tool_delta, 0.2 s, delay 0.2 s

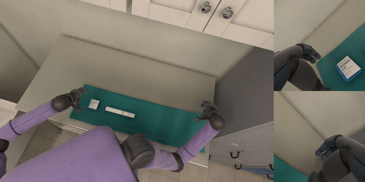R 450 888 295, 10 99 8, 26 -10 96, 40, tips 17 12 106, 26 68 106, 7 68 106. L -261 893 347, -1 100 1, -25 0 -97, 83, tips 17 10 104, 26 -91 107, 7 -91 107. Camera 1034, 6 91 42, 100 -7 0

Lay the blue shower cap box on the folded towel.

R501496493503501500501t500500500 L490504488500500500500t500500500i500500500
